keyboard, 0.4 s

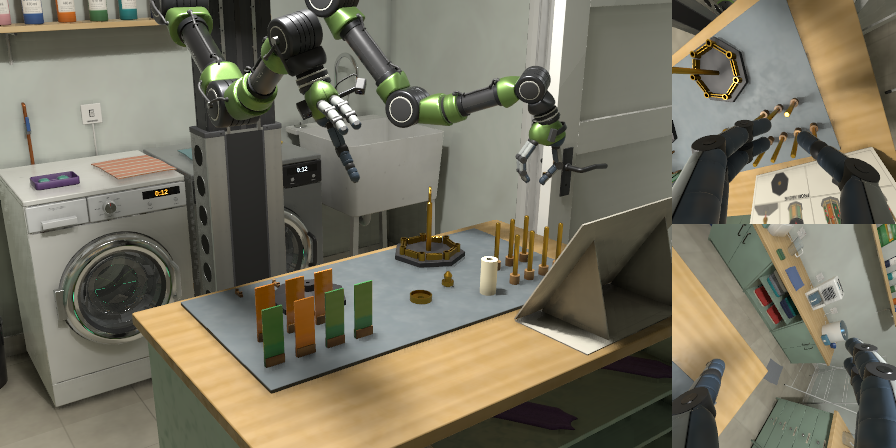R 21 278 1198, 40 59 -70, -7 -74 -67, 126, tips 0 -75 146, 12 74 147, -12 74 147. L 497 488 1772, -21 98 -1, 98 21 5, 28, tips 0 23 145, 12 -22 147, -12 -22 147. Base. Camera 1573, -1 32 95, 100 2 0

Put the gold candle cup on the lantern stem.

L> a60 f29 s49 k5 e3 z34 thumb 0 17 0 index 0 -17 0 middle 0 -18 0
